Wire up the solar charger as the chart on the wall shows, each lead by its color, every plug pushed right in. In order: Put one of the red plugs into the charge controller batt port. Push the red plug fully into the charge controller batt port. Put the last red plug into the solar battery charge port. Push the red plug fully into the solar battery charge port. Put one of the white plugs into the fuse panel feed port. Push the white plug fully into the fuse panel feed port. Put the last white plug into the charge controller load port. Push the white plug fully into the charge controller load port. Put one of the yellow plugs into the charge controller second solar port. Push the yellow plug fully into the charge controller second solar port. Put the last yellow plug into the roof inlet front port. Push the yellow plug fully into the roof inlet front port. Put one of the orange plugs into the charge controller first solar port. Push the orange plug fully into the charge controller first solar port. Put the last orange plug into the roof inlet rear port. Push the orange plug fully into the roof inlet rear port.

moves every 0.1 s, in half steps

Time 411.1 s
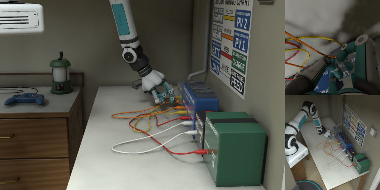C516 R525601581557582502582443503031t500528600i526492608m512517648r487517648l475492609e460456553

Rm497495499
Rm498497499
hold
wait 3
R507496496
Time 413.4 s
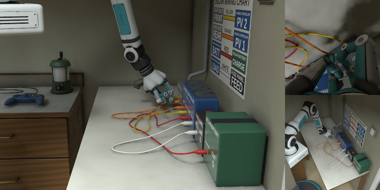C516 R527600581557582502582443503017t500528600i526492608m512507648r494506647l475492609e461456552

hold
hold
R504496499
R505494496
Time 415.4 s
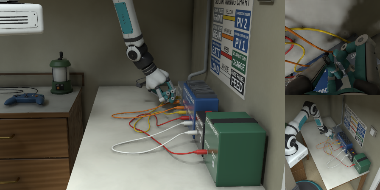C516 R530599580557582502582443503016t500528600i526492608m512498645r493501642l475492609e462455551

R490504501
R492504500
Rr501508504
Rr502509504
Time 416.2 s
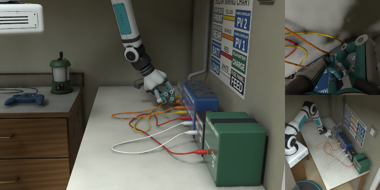C516 R528600581557582502582443503021t500528600i526492608m513507647r492508644l475492609e461456552

Rm504507500r498508500
Rm504507500r498508500
Rm505507500r498508500
Rr495507500
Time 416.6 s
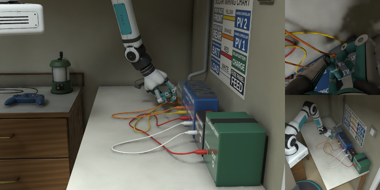C516 R528600581557582502582443503031t500528600i526492608m518514647r490516643l475492609e461456552

Rm500504500r493507502
Rm498504500r495505503
Rm497504499r498502503
hold
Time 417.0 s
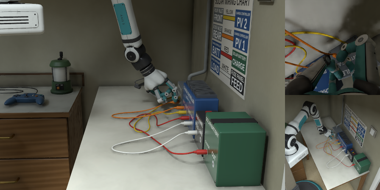C516 R528600581557582502582443503038t500528600i526492608m517520647r484522646l475492609e461455552

Rm499502500
Rm499501500
R498498499
R492506500
R485512500
R487510500
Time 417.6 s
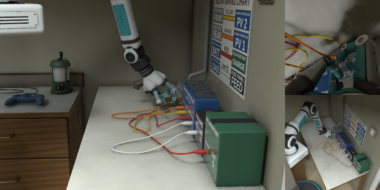C516 R527602581557582502582443503038t500528600i526492608m516521647r484521646l475492609e461457552

hold
hold
hold
Rm495494500r505494501
hold
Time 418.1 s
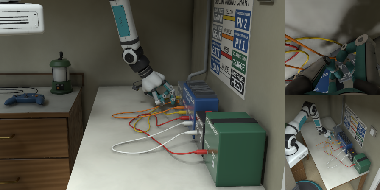C516 R526602581557582502582443503034t500528600i526492608m514519647r486519648l475492609e460457553

Rm495494500r505494500
Rm495493500r506494500
Rm495494500r506494500
Rm495494499r507495499
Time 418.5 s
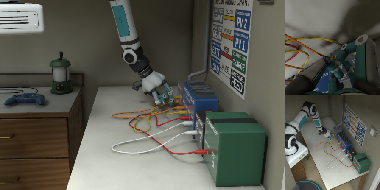C516 R526602581557582502582443503024t500528600i526492608m510512648r490512649l475492609e460457553

Rm494494499r508495498
Rm492493497r511493496
Rm490492495r513492494
Rm489494493r513493492
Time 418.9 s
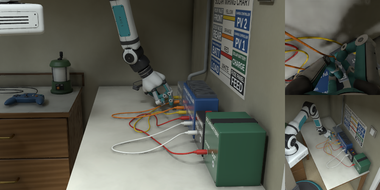C516 R526602581557582502582443503020t500528600i526492608m509509649r492509649l475492609e460457553

Rm490499495r511498495
hold
R497498497
R501494496
R505490496502498499500
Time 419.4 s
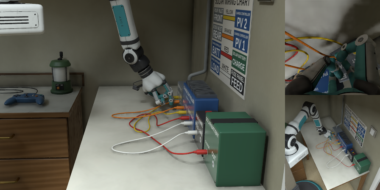C516 R526602581557582502582443503021t500528600i526492608m510510648r492510648l475492609e461457552

R507490496
R510490497
hold
R506496498
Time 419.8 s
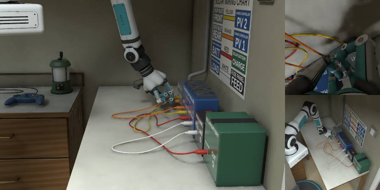C516 R527600581557582503582443503017t500528600i526492608m510507646r493507646l475492609e461456552

hold
hold
R509496495
R515496495
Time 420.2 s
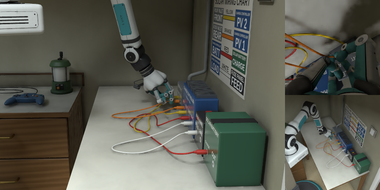C516 R528600581557582503582443503016t500528600i526492608m509506646r493506646l475492609e461456551

R520496496
R522496497m497508502r499508502
Rm495515504r500514503
Rm498519506r503517504
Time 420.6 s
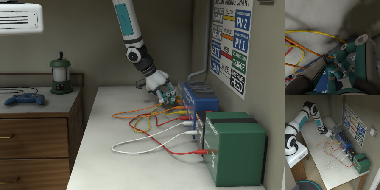C516 R530600581557582503582443504015t500528600i526492608m509503644r492504644l475492609e462456551

Rm499521507r502519505
Rm500523507r501522507
Rm500523507r501522506
hold
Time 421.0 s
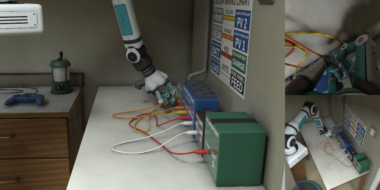C516 R529601580556583503582444504019t500528600i526492608m510508646r492509646l475492609e462456551

R516492499
R508492500
R501494502
R502494501
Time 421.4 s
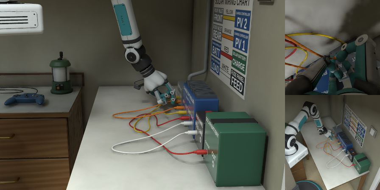C516 R527601580556583503582444504024t500528600i526492608m511513649r491513647l475492609e461456551

hold
hold
Rm499511502r501497499
Rm505507500r495507500
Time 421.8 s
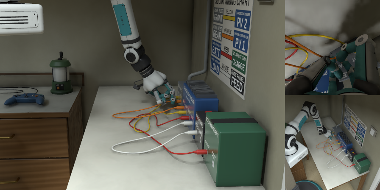C516 R527601581557582503582443504025t500528600i526492608m511513649r490513647l475492609e461456551

Rm505507500r496507500
Rm504508500r498509500
Rm504510501r500512500
Rm501503501r499510500
